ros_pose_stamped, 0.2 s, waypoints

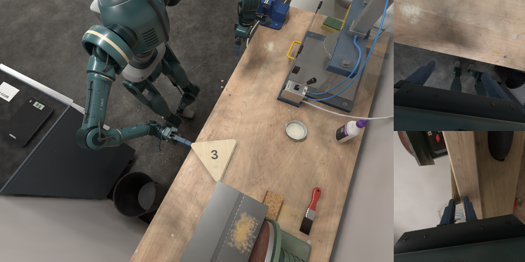R 412 -326 882, 100 4 1, 1 0 -100, 20. L 440 189 1027, 0 0 -100, 0 -100 0, 110. Camera 633 -510 1752, -24 28 -93, 88 47 -8
right_pose: {position: {x: 0.4120, y: -0.3260, z: 0.8820}, orientation: {x: -0.507, y: 0.489, z: -0.491, w: 0.513}}
right_gripper: {position: 0.0205}
left_pose: {position: {x: 0.4397, y: 0.1889, z: 1.0271}, orientation: {x: -1.000, y: 0.002, z: -0.001, w: 0.002}}
left_gripper: {position: 0.1097}

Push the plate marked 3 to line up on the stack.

right_pose: {position: {x: 0.4157, y: -0.3258, z: 0.8822}, orientation: {x: -0.506, y: 0.489, z: -0.492, w: 0.513}}
left_pose: {position: {x: 0.4396, y: 0.1888, z: 1.0270}, orientation: {x: -1.000, y: 0.009, z: -0.002, w: -0.001}}
